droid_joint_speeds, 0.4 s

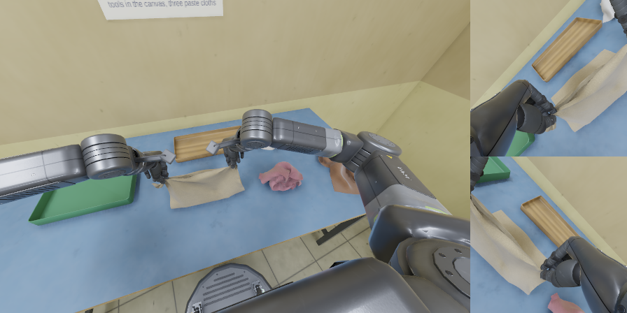R joints 69 42 -67 124 51 -89 61, 427 -112 171, -8 0 -100, 97 21 -8, 0, tips 16 39 126, 21 52 126, 4 48 126, -12 47 122, -28 49 110. L joints 95 45 -97 124 58 -73 73, 426 115 170, -8 0 -100, -98 20 8, 0, tips 14 -39 125, 22 -50 126, 4 -46 125, -13 -47 122, -28 -49 109. Torso joints 310. Base. Camera 83 -22 600, 64 -19 -74, -27 -96 1

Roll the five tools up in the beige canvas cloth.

[0.01, -0.01, 0.00, -0.04, -0.01, 0.02, -0.03, 1.00, 0.000, 0.000, 0.000, 0.000, 0.000, 0.000, 0.000, 0.000, 0.000, 0.000, 0.000, 0.000, 0.000, 0.000, 0.000, 0.00, -0.01, 0.01, -0.04, 0.00, 0.02, -0.02, 1.00, 0.000, 0.000, 0.000, 0.000, 0.000, 0.000, 0.000, 0.000, 0.000, 0.000, 0.000, 0.000, 0.000, 0.000, 0.000, 0.000, 0.000, 0.000, 0.000]
